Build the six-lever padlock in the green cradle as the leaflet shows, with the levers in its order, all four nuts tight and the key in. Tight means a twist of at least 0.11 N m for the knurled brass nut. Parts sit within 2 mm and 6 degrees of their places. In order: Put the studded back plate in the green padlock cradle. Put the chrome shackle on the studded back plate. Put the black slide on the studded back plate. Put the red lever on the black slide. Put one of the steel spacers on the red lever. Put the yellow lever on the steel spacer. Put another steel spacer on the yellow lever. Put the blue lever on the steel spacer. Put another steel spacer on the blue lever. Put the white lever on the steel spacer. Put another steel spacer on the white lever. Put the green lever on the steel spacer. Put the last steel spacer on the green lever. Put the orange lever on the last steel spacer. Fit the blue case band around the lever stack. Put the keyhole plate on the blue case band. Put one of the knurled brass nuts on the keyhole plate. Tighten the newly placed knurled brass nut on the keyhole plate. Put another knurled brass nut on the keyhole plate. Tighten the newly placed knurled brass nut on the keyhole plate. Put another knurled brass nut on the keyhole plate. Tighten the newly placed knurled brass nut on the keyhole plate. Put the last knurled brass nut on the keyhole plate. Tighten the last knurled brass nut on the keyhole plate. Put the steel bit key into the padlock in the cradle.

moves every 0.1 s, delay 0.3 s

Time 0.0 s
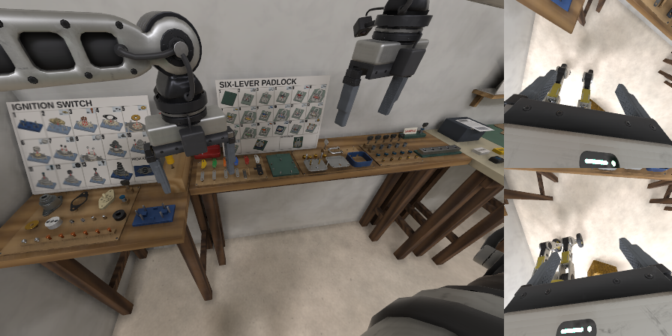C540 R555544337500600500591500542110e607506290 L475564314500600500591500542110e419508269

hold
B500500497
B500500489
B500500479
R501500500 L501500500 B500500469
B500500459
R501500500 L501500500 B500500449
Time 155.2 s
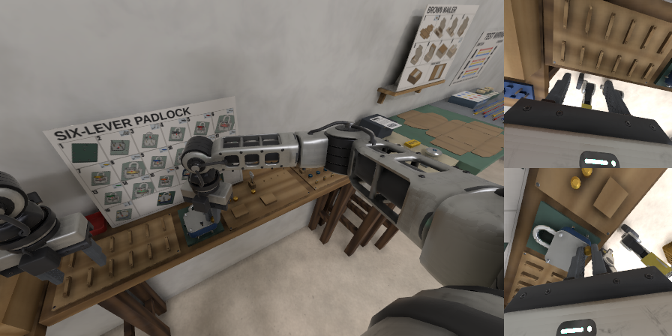C540 R473613326500600500593500464013e545554324 L413603289500600500588500548061e378527230

R499500501501560501500
R500500501501560500500
R500500502500560500500
R500500502500560500500
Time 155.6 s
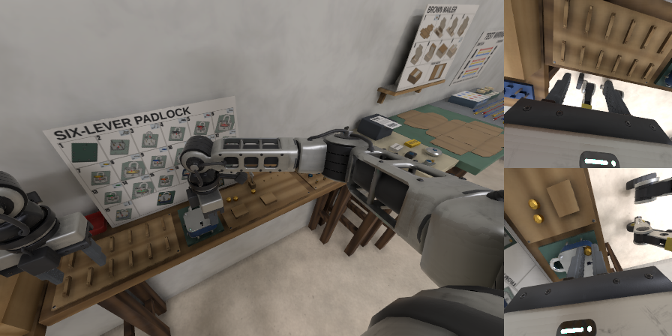C540 R473612326501600499531499405015e545558323 L413603289500600500588500548061e378527230

R500500501501560500500
R500500501501560500500
R501500501500560500500
R500500500500556500500
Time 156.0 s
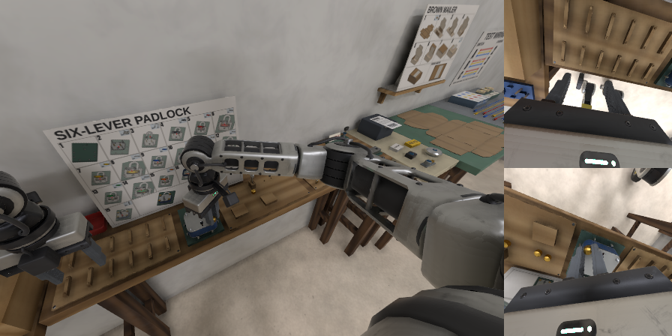C540 R473612326500600499445499416015e545561322 L413603289500600500588500548061e378527230

R500501500500535499500
R500501500500513500500
hold
hold
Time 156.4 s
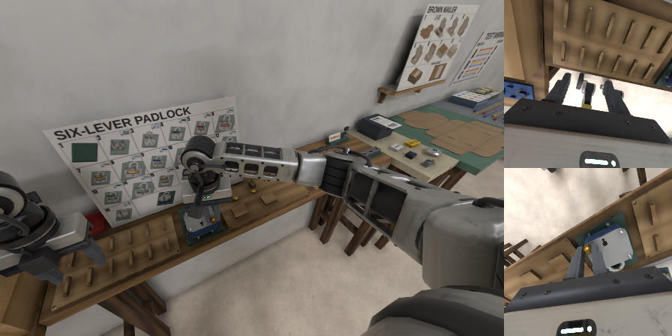C540 R473612326500600500401500489014e545566320 L413603289500600500588500548061e378527230

R500501499499500500515
R500501499499500500507
R500500500
hold
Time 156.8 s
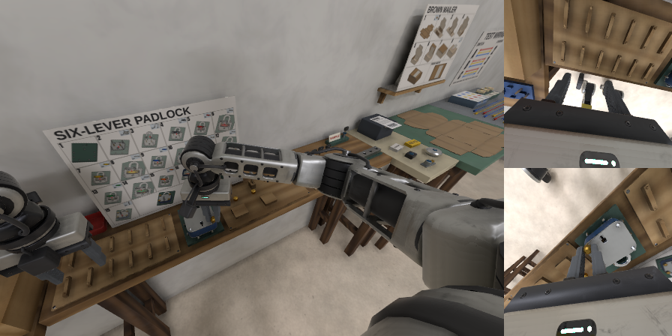C540 R473612326500600501400500500013e544566320 L413603289500600500588500548061e378527230

hold
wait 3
R500492500
R501486501500498500500
R504486505500487500500
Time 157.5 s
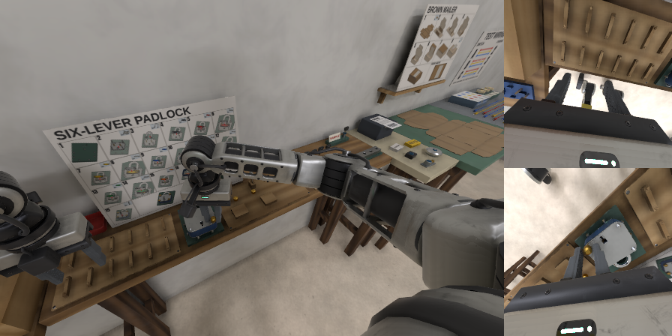C540 R473612326500600500400500500020e544566319 L413603289500600500588500548061e378527230

R507491509500475500500
R511495513500464500500
R513497516500457500505
R514498517500454500500
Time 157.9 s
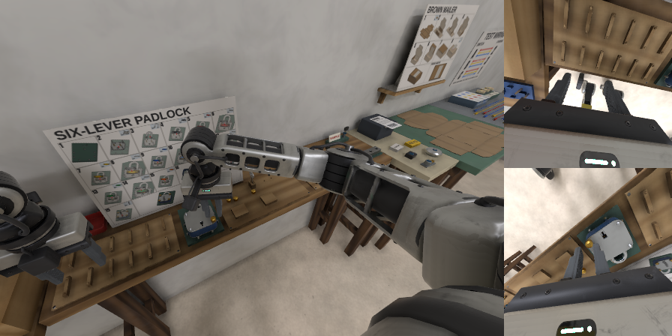C540 R474607327500600500401500487020e545564321 L413603289500600500588500548061e378527230

R515498517500454500500
R515497517500454500500
R514497517500454500500
R514498517500454500500
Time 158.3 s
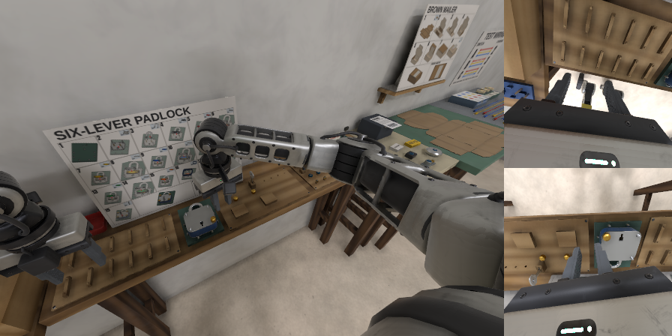C540 R480606334500600500429500430025e550559323 L413603289500600500588500548061e378527230

R515498518500454500500
R515498517500453500500
R514498517500453501500
R514498517500454500500
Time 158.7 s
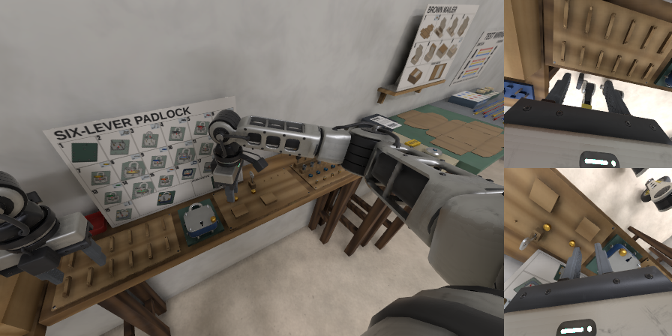C540 R486605342501600500490500400025e555555324 L413603289500600500588500548061e378527230

R514498517500454500500
R514497517500454500500
R515497517500454500500
R514499516500454500500
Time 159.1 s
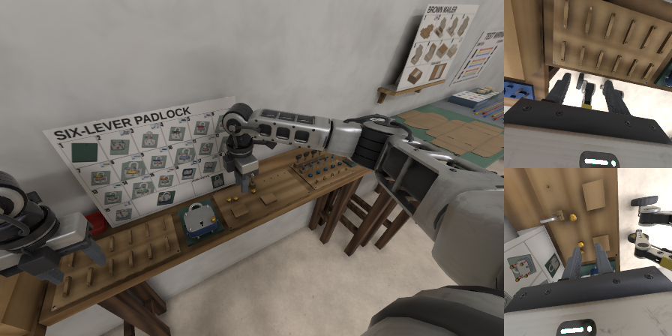C540 R493604349500600500557500418025e560551324 L413603289500600500588500548061e378527230

R513500515500456500500
R510503512501468500500
R506508507501482500500
R503512503500492500500
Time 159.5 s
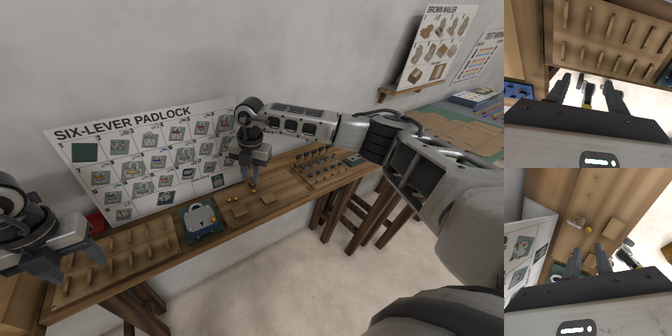C540 R499604356500600500596500473025e563548324 L413603289500600500588500548061e378527230

R501514501
R500515500
R500516500
R499515500
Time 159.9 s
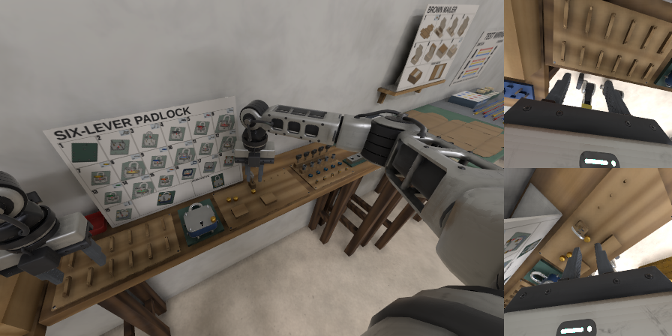C540 R501607359500600500600500497025e564549324 L413603289500600500588500548061e378527230

R499513500
R500508500
hold
hold
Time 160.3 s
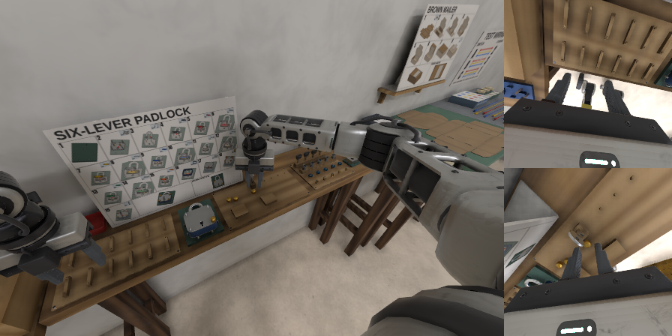C540 R501614359500600500600500497025e564551323 L413603289500600500588500548061e378527230

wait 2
R499504500
R499509499
R499512499
R500510500
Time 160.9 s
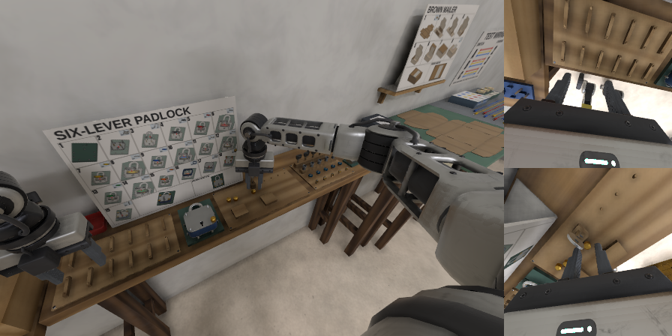C540 R501615359500600500600500497025e563552323 L413603289500600500588500548061e378527230

R500506500
hold
hold
R500500500500500500475
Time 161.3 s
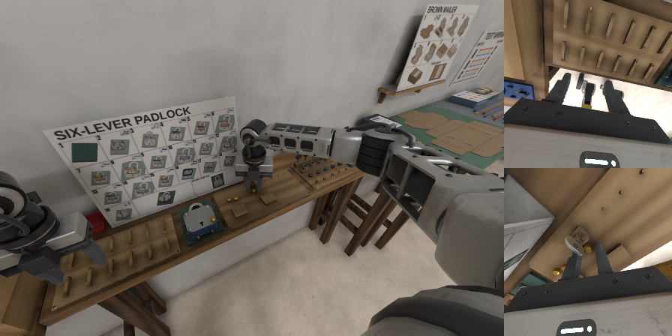C540 R501620359500600500600500497025e563554323 L413603289500600500588500548061e378527230

hold
hold
hold
hold
hold
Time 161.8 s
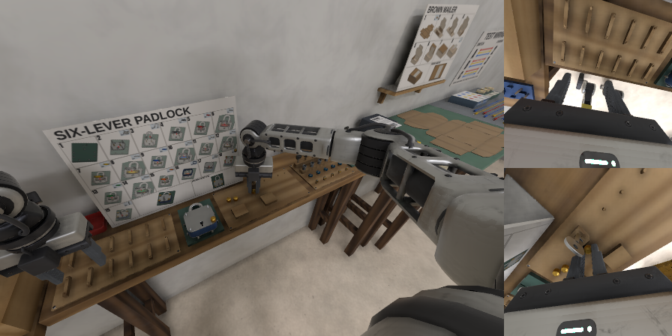C540 R501620359500600500600500497014e563554323 L413603289500600500588500548061e378527230

R500493500
R500485500
R500477500
R499471500
R497466499
R493468496500498499500
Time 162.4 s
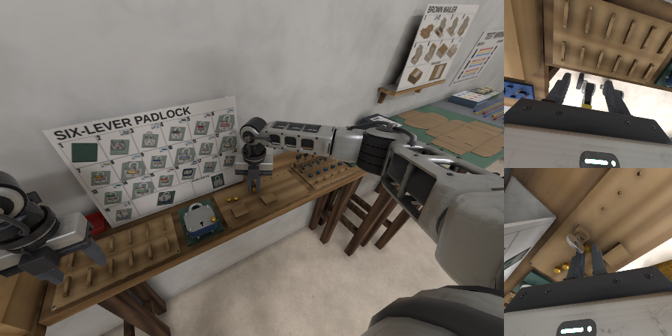C540 R501617359500600500600500497014e563553323 L413603289500600500588500548061e378527230

R482482489500487499500
R469496481499474500500
R458503474499467500500
R452505471500464500500
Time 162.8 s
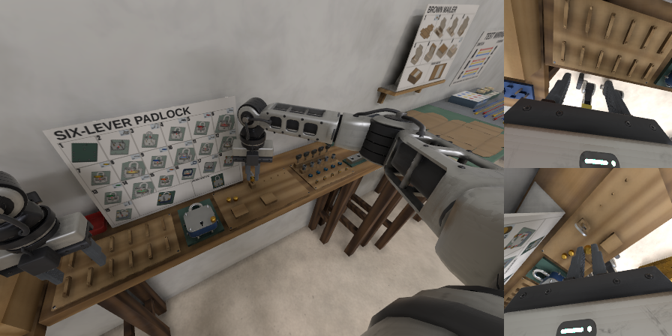C540 R499603358500600501600500498014e563548324 L413603289500600500588500548061e378527230

R449505470500462500500
R449505470500462501500
R451505470500463501500
R455505472500466500500
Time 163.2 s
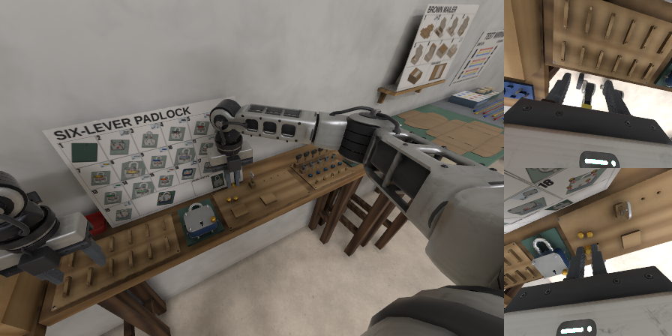C540 R482603348501600500590500543014e551548326 L413603289500600500588500548061e378527230

R464504478500471500500
R474504484500477501500
R484506490500487501500
R491507495
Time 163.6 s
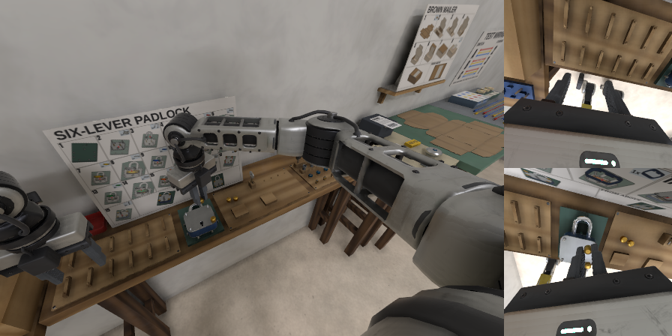C540 R461605335501600500554500584014e532548324 L413603289500600500588500548061e378527230

R496505498
R499502499500500500500
hold
hold
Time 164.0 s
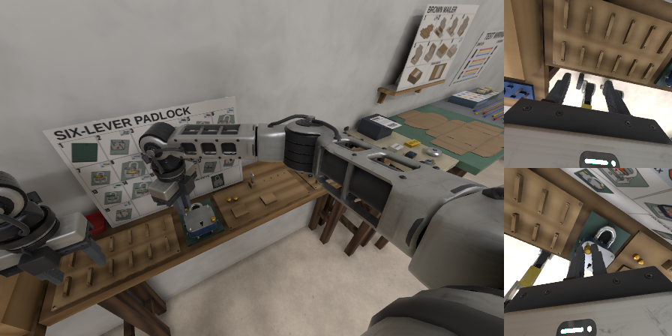C540 R453608330500600500534500594014e525549321 L413603289500600500588500548061e378527230

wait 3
R500503501
R501505501
R501506500
R500506500501504500500
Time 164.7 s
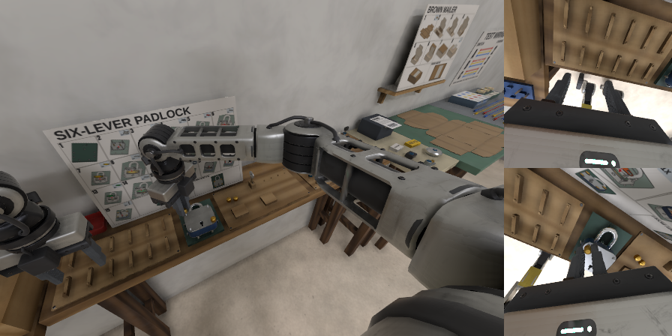C540 R453608330500600500534500594014e524549321 L413603289500600500588500548061e378527230

R500504500500524500500
R500501500500546500500
R499501500500557500500e500507498
R499501500500559500500
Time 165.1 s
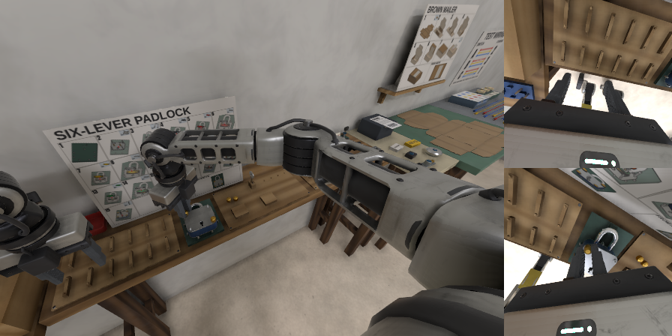C540 R453611330500600500540500591014e524551321 L413603289500600500588500548061e378527230

R499501500500559500500
R499501500500559500500
R499501500500559500500
R499501500500559500500e500511496
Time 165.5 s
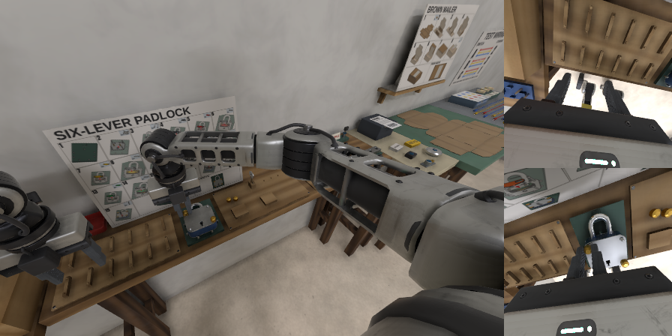C540 R453611330500600500595500531014e524553320 L413603289500600500588500548061e378527230

R499502500500559500500
R499502501500559500500
R499502501500558500500
R499502501500559500500
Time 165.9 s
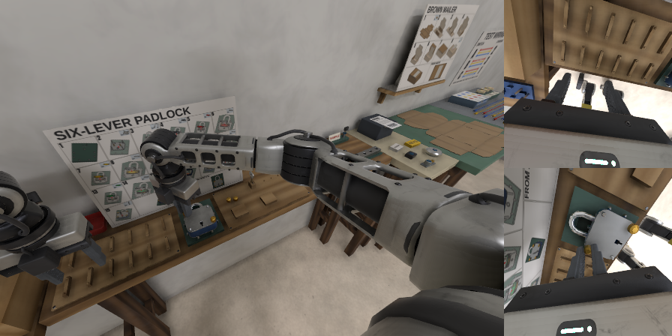C540 R453611330500600500584500446014e524556319 L413603289500600500588500548061e378527230

R499502501500559500500
R499502501500555500500
R499502501501534500500
R499502501501513501500
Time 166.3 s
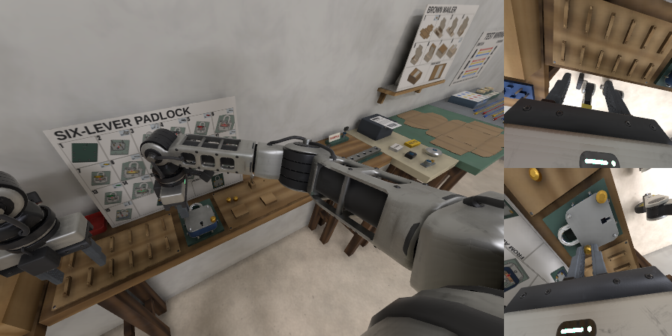C540 R453611330500600500512500401014e524559318 L413603289500600500588500548061e378527230

hold
R499502501500500500500
hold
hold
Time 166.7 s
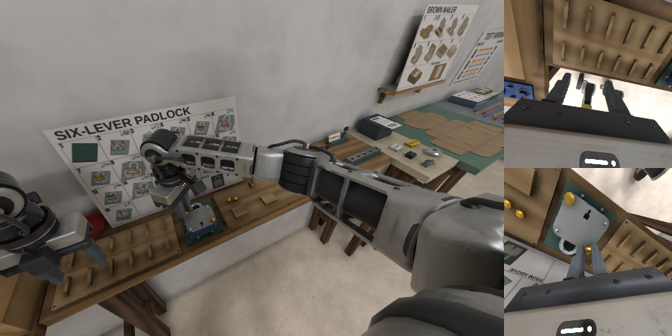C540 R453611330500600500470500405014e524560318 L413603289500600500588500548061e378527230

R499502501500475501515
R499502501500450501506
R499502501500441500500e501495502
R500500500500440500500
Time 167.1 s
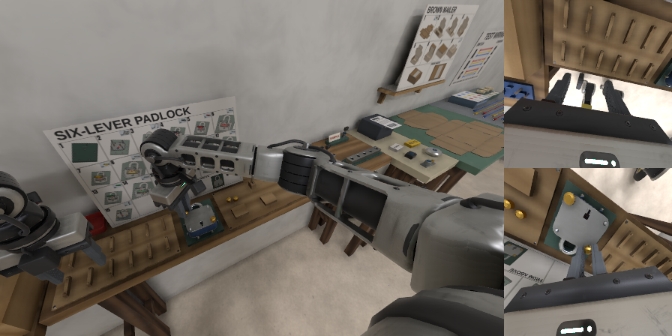C540 R453611330500600500475500403014e523560317 L413603289500600500588500548061e378527230

R500500500500440500500
R500500500500441500500
R501500500500441500500
R500500500500441500500
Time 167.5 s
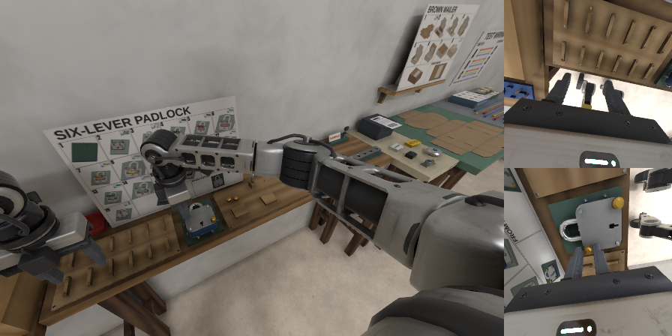C540 R453611330500600500559500419020e524558319 L413603289500600500588500548061e378527230

R500500500500441500500
R500500500500441500500
R500501500500441500500
R500501500500441500500e500499500
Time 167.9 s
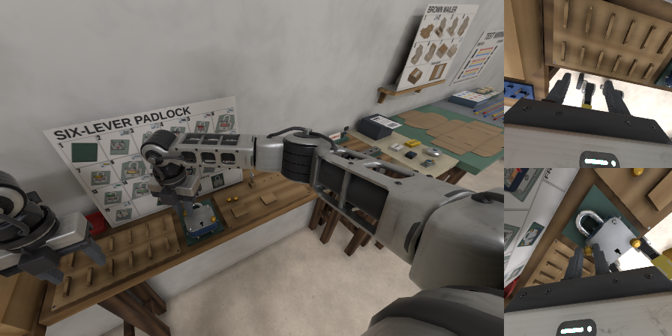C540 R453611330500600500600500495020e524554320 L413603289500600500588500548061e378526230

R500500500500440500500
R500500500500448500488
R500500501500491500500
R500500501500535500500
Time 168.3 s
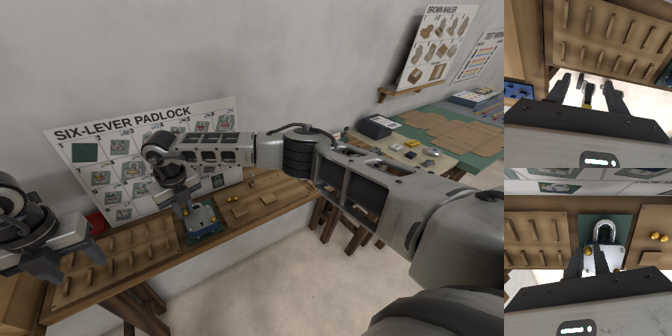C540 R453612330500600500566500575020e524553320 L413603289500600500588500548061e378527230

R500500500500555500500
R500500500500559500500
R500500500500560500500
R500500500500560500500
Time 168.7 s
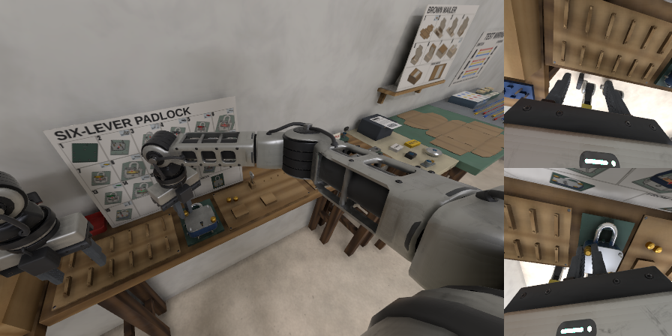C540 R453612330500600500570500572014e524552320 L413603289500600500588500548061e378527230

R500500500500559500500e500509497
R499500500500559500500
R499500500500559500500
R499500500500559501500
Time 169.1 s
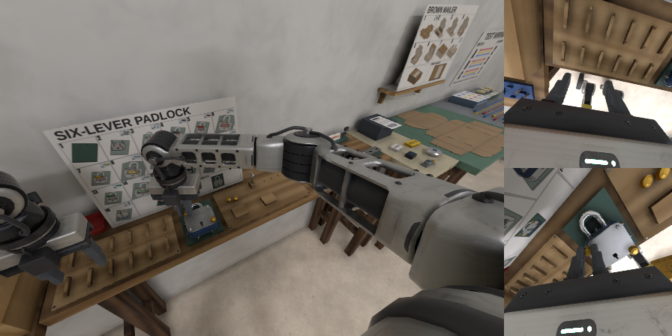C540 R453612330500600500599500489014e524554320 L413603289500600500588500548061e378527230

R499500500500560501500
R499500500500560500500
R499500500500559500500
R499500500500551501514
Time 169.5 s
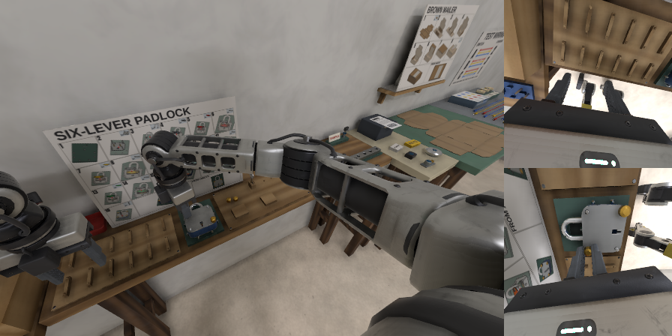C540 R453612330500600500554500416014e524557319 L413603289500600500588500548061e378527230

R499500501500510501506e500504499
R500501501501465500500
R499500500501444500500
R500500500500441500500
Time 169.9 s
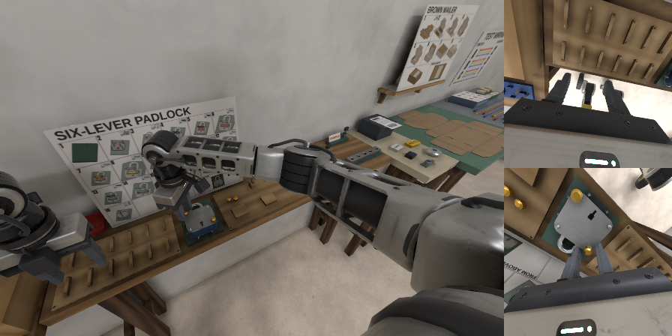C540 R453612330500600500482500402028e524560318 L413603289500600500588500548061e378527230

R500500500500441500500
R500500500500441500500
R500500500500440500500
R500500500500440500500
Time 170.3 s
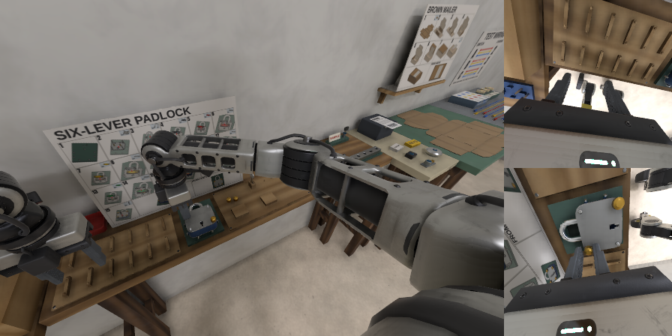C540 R453612330500600500558500419020e524558319 L413603289500600500588500548061e378527230

R501500500500441500500e500497501
R500499500500441500500
R500500500500441500500
R500500500500441500500
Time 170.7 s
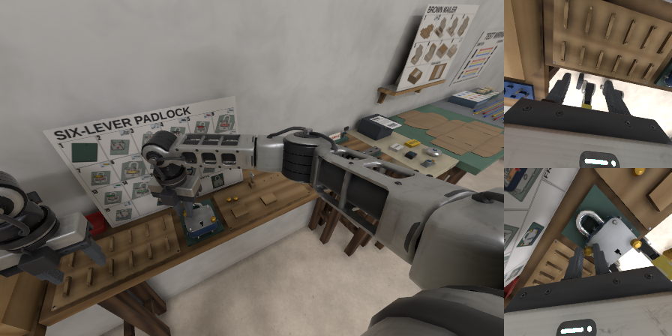C540 R453612330500600500600500495020e524554320 L413603289500600500588500548061e378527230

R500500500500441500500
R500500500500449500488
R500500500500490500500
R500500500500535499500
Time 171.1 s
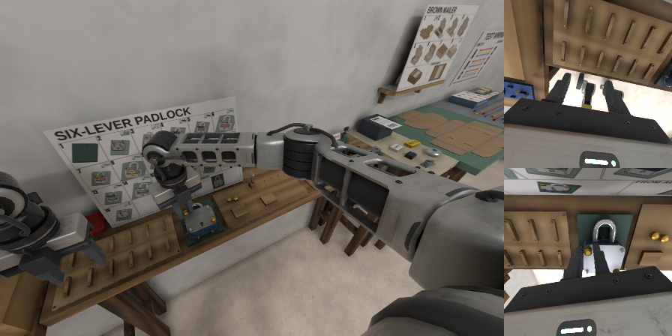C540 R453612330500600500566500575020e525553320 L413604289500600500588500548061e378527230

R500500500500555499500
R500500500500559500500e500509498
R500500500500560500500
R500500500500560500500
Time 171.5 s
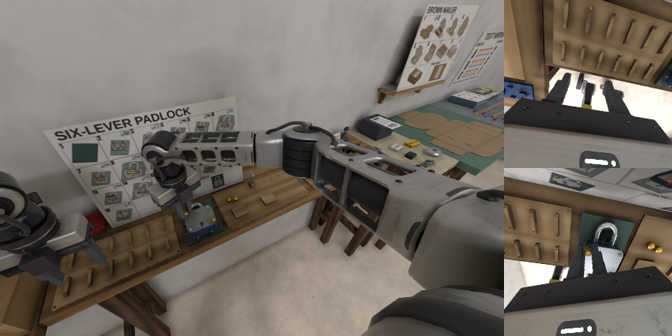C540 R453612330500600500570500571014e524552320 L413604289500600500588500548061e378527230

R500500500500559500500
R499500500500559500500
R499500500500559500500
R499500500500559500500
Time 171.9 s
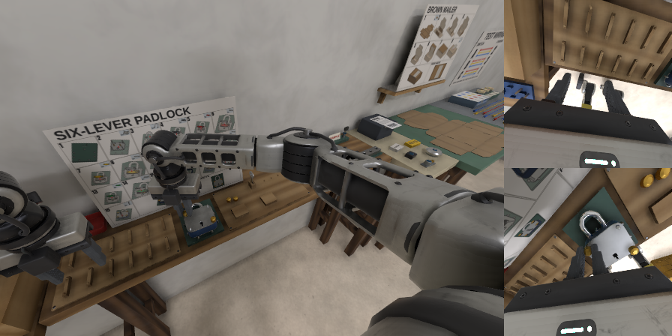C540 R453612330500600500599500489014e524554320 L413603289500600500588500548061e378527230

R499500500500559500500e499510496
R499500500500560500500
R499500500501560500500
R498500500501551500515
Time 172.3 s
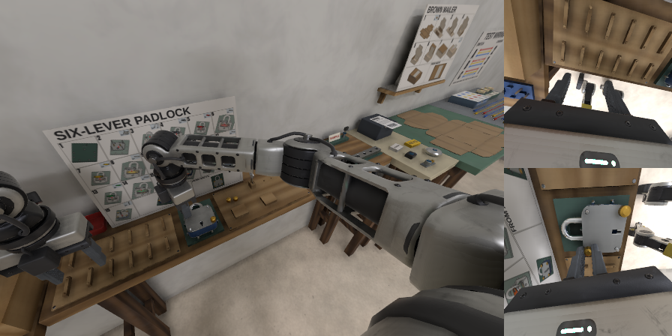C540 R453612330500600500554499416014e524557319 L413603289500600500588500548061e378527230

R498500501500509501506
R499501500500465500500
R501500500500445500500
R500500500500441500500
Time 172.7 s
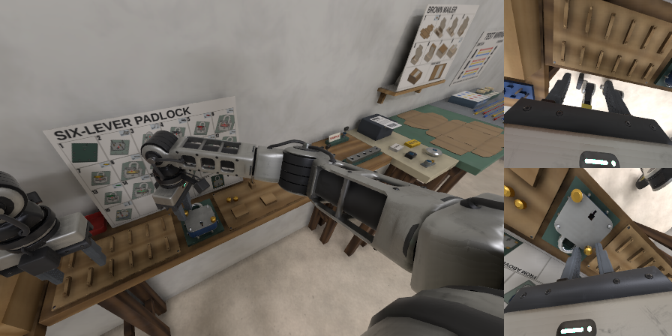C540 R453612330500600500482500402029e524560317 L413603289500600500588500548061e378527230

R500500501500440500500
R500500500500440500500
R500499500500441500500e501497501
R500500500500441500500
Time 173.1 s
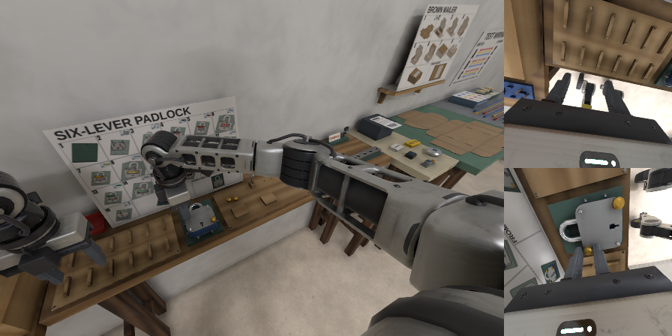C540 R453612330500600500559500419020e524557319 L413603289500600500588500548061e378527230

R500501500500441500500
R501500501500441500500
R500499500500441500500
R500500500500441500500
